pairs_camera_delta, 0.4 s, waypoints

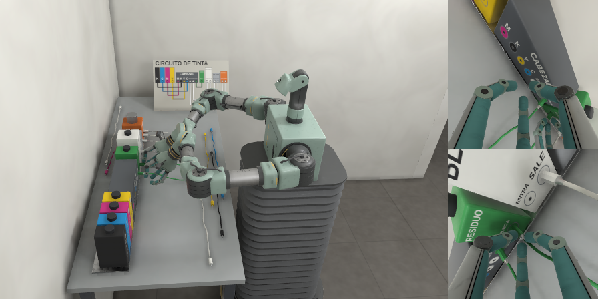R -361 61 1882, -74 59 32, 67 57 47, 13, tips 0 -19 147, 11 4 145, -12 4 145. L -315 121 1703, -67 65 36, -73 -52 -44, 24, tips 0 20 147, 18 -10 146, -18 -10 147. Base. Camera 1181, 4 -83 -56

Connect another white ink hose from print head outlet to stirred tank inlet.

R: position x=+35 y=-44 z=-27 rotation rx=+0.2 ry=+2.8 rz=-4.1 grip=+11 thumb thumb_x=+0 thumb_y=+0 thumb_z=+0 index index_x=+6 index_y=+6 index_z=+1 middle middle_x=-6 middle_y=+6 middle_z=+1 | L: position x=+2 y=-1 z=-1 rotation rx=-0.1 ry=-0.1 rz=+0.1 thumb thumb_x=+0 thumb_y=+0 thumb_z=+0 index index_x=+0 index_y=+0 index_z=+0 middle middle_x=+0 middle_y=+0 middle_z=+0 | base forward=+0 left=+0 turn_left=+0.0
